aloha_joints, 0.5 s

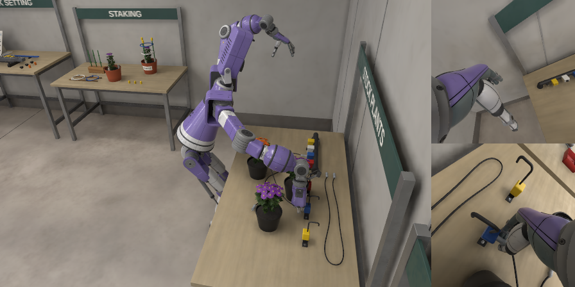R joints 109 75 -106 62 -95 71 -87, 436 -601 50, 8 40 -92, -19 -89 -40, 11, tips 11 33 124, 20 59 126, 9 60 125, -10 43 56. L joints 21 137 41 100 123 -76 37, 430 222 526, 0 0 -100, -100 0 0, 96, tips 15 12 123, 21 -106 124, 4 -106 125, -13 -107 122. Torso joints 437. Base. Camera 133 -1840 1231, -6 84 -54, 100 4 -5
[0.373, 2.396, 0.717, 1.739, 2.139, -1.321, 0.654, 1.00, 0.015, 0.012, 0.123, 0.021, -0.106, 0.124, 0.004, -0.106, 0.125, -0.013, -0.107, 0.122, 1.910, 1.311, -1.846, 1.090, -1.661, 1.236, -1.525, 0.12, 0.011, 0.033, 0.124, 0.020, 0.059, 0.126, 0.009, 0.060, 0.125, -0.010, 0.043, 0.056, 0.437, 0.000, 0.000, 0.000]

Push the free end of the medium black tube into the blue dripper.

[0.373, 2.396, 0.717, 1.739, 2.139, -1.321, 0.654, 1.00, 0.015, 0.012, 0.123, 0.021, -0.106, 0.124, 0.004, -0.106, 0.125, -0.013, -0.107, 0.122, 2.037, 1.386, -1.772, 1.163, -1.729, 1.409, -1.559, 0.24, 0.014, 0.028, 0.124, 0.021, 0.065, 0.126, 0.009, 0.065, 0.125, -0.010, 0.041, 0.062, 0.437, 0.000, 0.000, -0.001]
